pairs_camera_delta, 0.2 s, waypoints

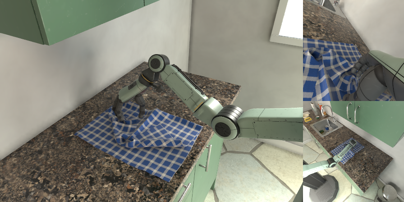R -89 63 1047, 0 82 57, -99 8 -11, 64, tips 19 15 149, 27 98 150, 5 98 150, -16 98 146. Camera 681, -3 -82 -57

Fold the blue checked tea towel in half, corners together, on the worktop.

position x=+1 y=+6 z=+4 rotation rx=+0.1 ry=+0.4 rz=-0.2 grip=+4 thumb thumb_x=+0 thumb_y=-2 thumb_z=+0 index index_x=+0 index_y=+2 index_z=+0 middle middle_x=+0 middle_y=+2 middle_z=+0 ring ring_x=+0 ring_y=+2 ring_z=+0
